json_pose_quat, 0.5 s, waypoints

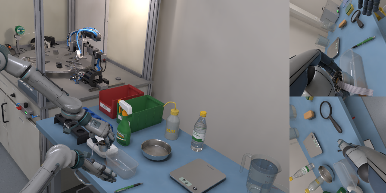R 624 70 1056, 61 78 10, 34 -15 -93, 26, tips 55 104 74, 27 140 93, 4 150 97, -18 141 93, -40 121 80. L 598 248 985, 27 29 -92, -90 42 -13, 40, tips 15 -16 122, 21 -71 123, 4 -70 123, -13 -64 120, -27 -66 108. Camera 622 -925 1757, 10 91 -41, 99 -6 10
{"right": {"position": [0.624, 0.070, 1.056], "rotation": [0.646, -0.663, 0.098, -0.366], "gripper": 0.026, "thumb": [0.055, 0.104, 0.074], "index": [0.027, 0.140, 0.093], "middle": [0.004, 0.150, 0.097], "ring": [-0.018, 0.141, 0.093], "little": [-0.040, 0.121, 0.080]}, "left": {"position": [0.598, 0.248, 0.985], "rotation": [0.197, -0.538, 0.818, 0.050], "gripper": 0.040, "thumb": [0.015, -0.016, 0.122], "index": [0.021, -0.071, 0.123], "middle": [0.004, -0.070, 0.123], "ring": [-0.013, -0.064, 0.120], "little": [-0.027, -0.066, 0.108]}}

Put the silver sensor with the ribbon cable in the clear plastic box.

{"right": {"position": [0.624, 0.069, 1.056], "rotation": [0.646, -0.663, 0.098, -0.365], "ring": [-0.017, 0.142, 0.092]}, "left": {"position": [0.638, 0.240, 0.986], "rotation": [0.203, -0.381, 0.902, 0.010], "gripper": 0.025, "thumb": [0.017, -0.041, 0.116], "index": [0.021, -0.057, 0.120], "middle": [0.004, -0.060, 0.120]}}
